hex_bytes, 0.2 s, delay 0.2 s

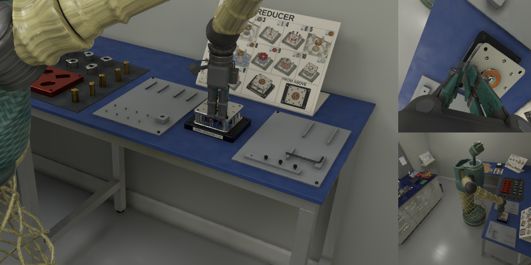R 81 647 1251, 0 100 0, 23 0 97, 12. Base. Camera 722, 2 50 87, 100 -5 0

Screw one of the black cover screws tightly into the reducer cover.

7B282D80D8068057FBE4D8008007FD
